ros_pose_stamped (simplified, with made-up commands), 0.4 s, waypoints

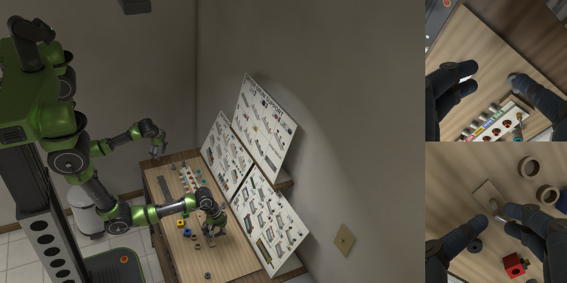R 547 -304 74, -10 8 -99, -81 58 13, 16, tips 0 -17 145, 12 16 147, -12 16 147. L 459 234 124, 0 0 -100, 82 57 0, 39, tips 0 29 146, 12 -27 146, -12 -27 146. Base. Camera 172 -1090 1353, 31 70 -65, 92 -38 4
right_pose: {position: {x: 0.5468, y: -0.3038, z: 0.0745}, orientation: {x: 0.456, y: -0.887, z: -0.058, w: 0.028}}
right_gripper: {position: 0.0159}
right_thumb: {thumb_x: 0.0000, thumb_y: -0.0172, thumb_z: 0.1453}
right_index: {index_x: 0.0115, index_y: 0.0160, index_z: 0.1467}
right_middle: {middle_x: -0.0115, middle_y: 0.0156, middle_z: 0.1468}
left_pose: {position: {x: 0.4591, y: 0.2342, z: 0.1244}, orientation: {x: 0.464, y: 0.886, z: -0.001, w: 0.003}}
left_gripper: {position: 0.0387}
left_thumb: {thumb_x: 0.0000, thumb_y: 0.0286, thumb_z: 0.1455}
left_index: {index_x: 0.0115, index_y: -0.0272, index_z: 0.1465}
left_middle: {middle_x: -0.0115, middle_y: -0.0272, middle_z: 0.1465}
base: {forward: 0.0000, left: 0.0000, turn_left: 0.000}

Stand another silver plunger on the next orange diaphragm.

right_pose: {position: {x: 0.5478, y: -0.3038, z: 0.0593}, orientation: {x: 0.456, y: -0.887, z: -0.057, w: 0.028}}
right_gripper: {position: 0.0158}
right_thumb: {thumb_x: 0.0000, thumb_y: -0.0164, thumb_z: 0.1452}
right_index: {index_x: 0.0115, index_y: 0.0163, index_z: 0.1471}
right_middle: {middle_x: -0.0115, middle_y: 0.0157, middle_z: 0.1467}
left_pose: {position: {x: 0.4591, y: 0.2346, z: 0.1243}, orientation: {x: 0.464, y: 0.886, z: -0.002, w: 0.003}}
left_gripper: {position: 0.0390}
left_thumb: {thumb_x: 0.0000, thumb_y: 0.0290, thumb_z: 0.1460}
left_index: {index_x: 0.0115, index_y: -0.0276, index_z: 0.1465}
left_middle: {middle_x: -0.0115, middle_y: -0.0276, middle_z: 0.1465}
base: {forward: 0.0001, left: 0.0001, turn_left: 0.000}
